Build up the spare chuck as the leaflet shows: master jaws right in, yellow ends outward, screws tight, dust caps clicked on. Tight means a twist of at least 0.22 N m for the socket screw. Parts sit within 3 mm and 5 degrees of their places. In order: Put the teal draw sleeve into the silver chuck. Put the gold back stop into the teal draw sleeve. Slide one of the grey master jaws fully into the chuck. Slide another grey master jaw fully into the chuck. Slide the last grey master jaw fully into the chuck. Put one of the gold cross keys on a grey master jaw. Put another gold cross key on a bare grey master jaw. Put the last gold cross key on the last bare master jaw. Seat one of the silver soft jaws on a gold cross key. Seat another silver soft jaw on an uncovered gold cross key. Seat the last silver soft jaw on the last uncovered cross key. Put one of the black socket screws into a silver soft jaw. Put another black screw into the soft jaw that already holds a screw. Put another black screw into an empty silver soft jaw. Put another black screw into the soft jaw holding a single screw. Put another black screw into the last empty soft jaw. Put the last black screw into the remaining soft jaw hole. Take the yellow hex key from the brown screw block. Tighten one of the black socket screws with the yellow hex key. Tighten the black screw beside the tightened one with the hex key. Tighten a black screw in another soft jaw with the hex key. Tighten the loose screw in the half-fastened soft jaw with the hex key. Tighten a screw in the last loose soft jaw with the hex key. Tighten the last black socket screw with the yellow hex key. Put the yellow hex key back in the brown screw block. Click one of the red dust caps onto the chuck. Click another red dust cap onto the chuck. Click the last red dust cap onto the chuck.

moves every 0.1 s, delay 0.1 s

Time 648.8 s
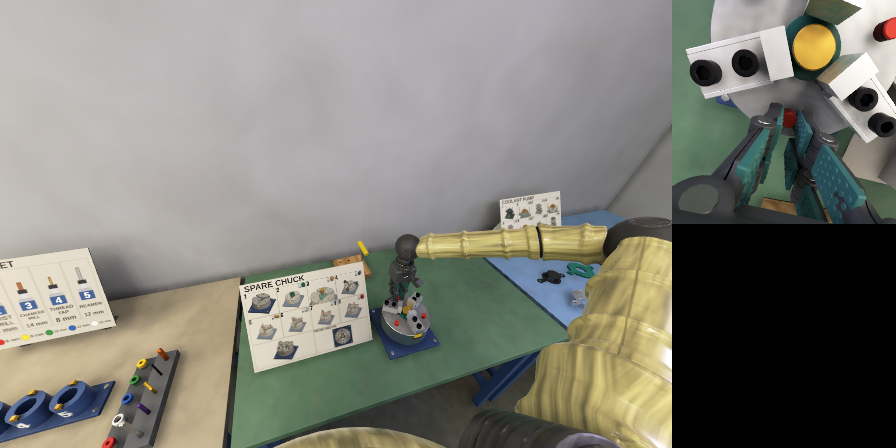C534 R561677395499600499403499475013e652569335

R498497501
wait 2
R498497501501501500540
R498498501501501500540
R498497501500500500540
R499497500500500500540
R499489500500500500530
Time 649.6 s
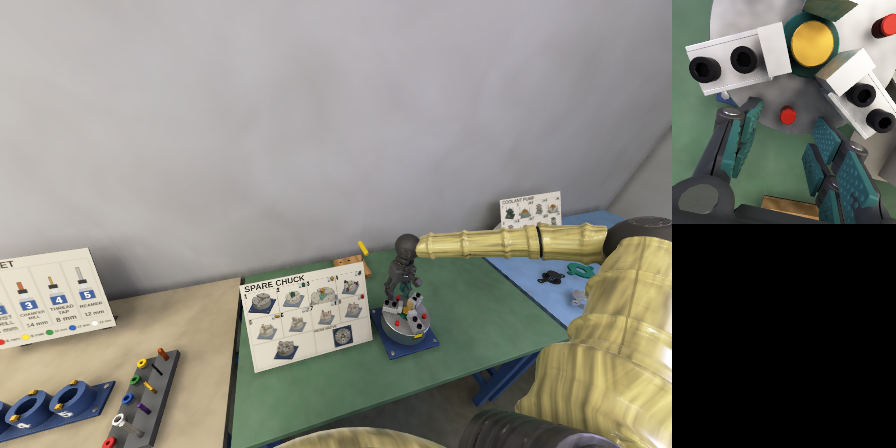C534 R561677395499600500403499475052e652569335

R500478499
R500463499
R500451497
R500443493
R502440488
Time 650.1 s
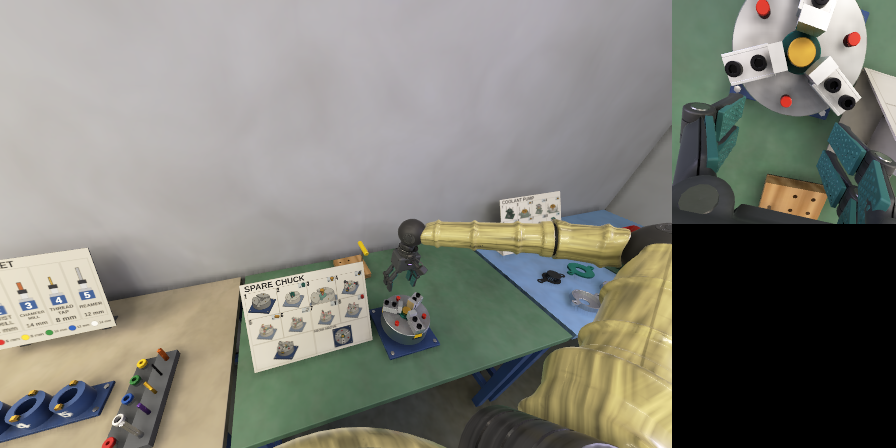C534 R561659394499600500403499475082e656569329

R505443479
R507450470
R508466464
R508482463499500498500
R506494470
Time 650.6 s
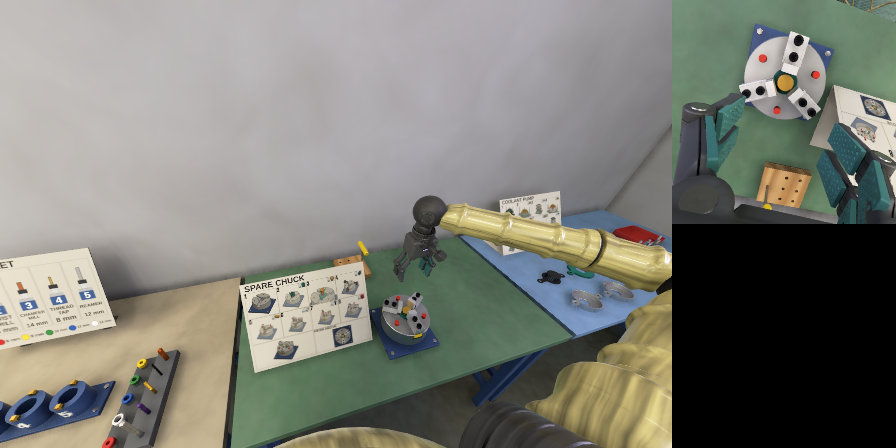C534 R564634380499600501403499476082e665577316

R504499479
R502501489
hold
R499500499
hold
